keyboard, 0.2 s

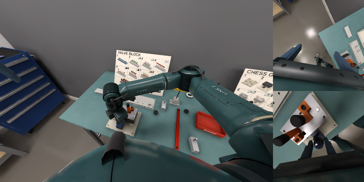R -92 453 235, 0 100 1, 68 0 -74, 38. L -460 187 217, -13 97 22, 87 0 50, 110. Base. Head -10 45. Camera 1396, 0 71 71, 100 0 0

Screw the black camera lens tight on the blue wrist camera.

R> q16
